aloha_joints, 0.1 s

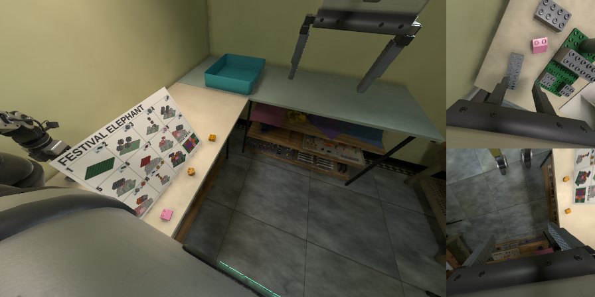R joints 104 11 -71 77 -81 114 -110, 444 -24 1219, 0 0 -100, 0 100 0, 110. L joints 52 94 -108 52 -45 52 -39, 153 728 852, 1 0 -100, 35 -94 1, 50. Torso joints 478. Base. Head 25 50. Camera 109 33 1346, 58 27 -77, 42 -91 0
[0.915, 1.644, -1.889, 0.903, -0.791, 0.903, -0.680, 0.45, 1.813, 0.200, -1.240, 1.345, -1.408, 1.986, -1.923, 1.00, 0.478, 0.000, 0.000, 0.000, 0.437, 0.873]

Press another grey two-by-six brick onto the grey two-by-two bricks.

[0.896, 1.613, -1.924, 0.861, -0.729, 0.883, -0.718, 0.45, 1.813, 0.201, -1.240, 1.346, -1.408, 1.986, -1.923, 1.00, 0.478, 0.000, 0.000, 0.000, 0.437, 0.873]
